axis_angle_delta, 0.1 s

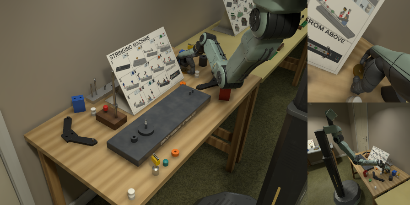R 642 -358 1, 0 0 -100, 100 -9 0, 30, tips 22 22 130, 22 90 131, 8 52 89, -13 48 79. Base. Camera -241 887 895, 54 -60 -59, -74 -67 1

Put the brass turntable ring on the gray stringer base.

position: 0.0 0.0 0.0; gripper: 2.4; thumb: 0.0 0.5 -0.1; index: 0.0 -0.5 -0.1; middle: 0.0 0.0 0.0; ring: 0.0 0.0 0.0
base: 0.0 0.0 0.0
